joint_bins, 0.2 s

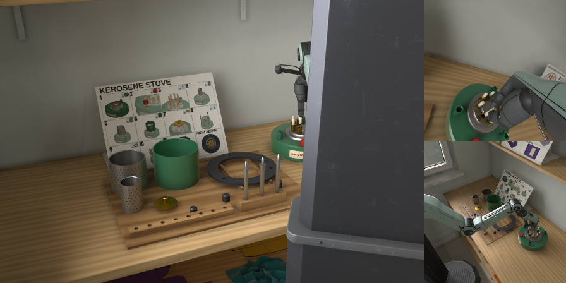R joints -15 30 87 -7 -80 11, 742 166 161, 0 0 -100, 100 4 0, 0, tips 19 43 148, 22 67 150, 8 54 76, -14 52 67. Torso joints 730. Base. Camera -787 89 721, 88 23 -41, 24 -97 -2

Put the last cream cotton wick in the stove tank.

128 128 126 128 130 129 0 128 128 128 128 128 128 128 128 128 128 128 128 128 128 128 128
